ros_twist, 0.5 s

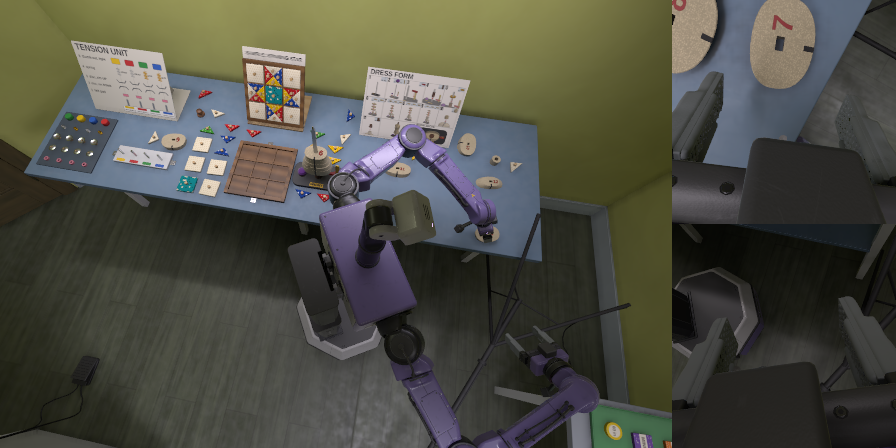R 440 -348 249, 6 71 -71, 100 -9 0, 81. L 574 30 113, 41 -9 -91, -22 -98 0, 89. Base. Camera -109 -209 1331, 11 34 -93, 94 -33 -1

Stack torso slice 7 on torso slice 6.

right_twist: {linear: {x: 0.000, y: 0.000, z: 0.000}, angular: {x: 0.00, y: 0.00, z: 0.00}}
right_gripper: {position: 0.081}
left_twist: {linear: {x: 0.000, y: -0.001, z: -0.032}, angular: {x: 0.00, y: 0.00, z: 0.00}}
left_gripper: {position: 0.094}
cmd_vel: {linear: {x: 0.000, y: 0.000}, angular: {z: 0.000}}
